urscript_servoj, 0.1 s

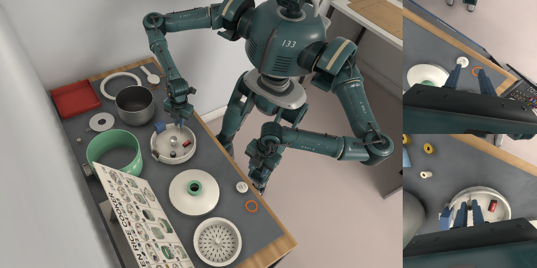R joints 80 47 -100 110 77 -76 50, 410 -185 76, 0 0 -100, -26 96 0, 12. L joints 75 51 -82 113 80 -90 62, 416 202 143, 0 0 -100, 0 100 0, 40. Torso joints 447. Base. Camera 982 366 1046, -49 -36 -79, -65 76 5
servoj([1.3893, 0.8174, -1.7372, 1.9240, 1.3459, -1.3351, 0.8763]) # right
rq_move(226) # right
servoj([1.3153, 0.8870, -1.4313, 1.9735, 1.3977, -1.5777, 1.0763]) # left
rq_move(161) # left
set_torso([0.447])
set_base([0.000, 0.000, 0.0000])

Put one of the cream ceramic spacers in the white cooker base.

servoj([1.3815, 0.8147, -1.7400, 1.9181, 1.3390, -1.3286, 0.8755]) # right
rq_move(255) # right
